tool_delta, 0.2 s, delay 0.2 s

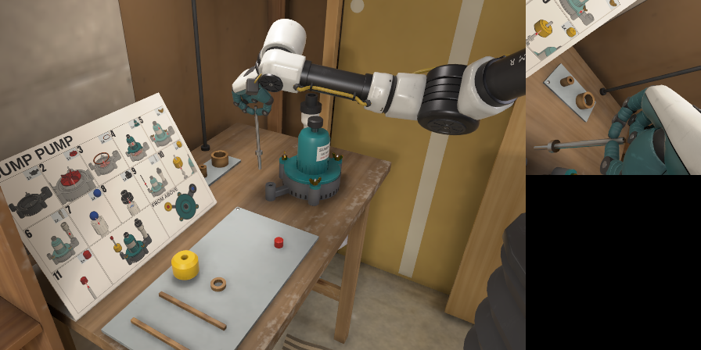R -15 387 900, 20 93 31, -84 0 54, 0, tips 18 36 107, 20 53 109, 7 45 63, -10 43 56, -22 41 51. Base. Camera 1410, 0 52 85, 100 0 0

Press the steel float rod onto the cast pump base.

R499502502500500500501t501512493i501488491m500500501r500499500l500500500 B489528484
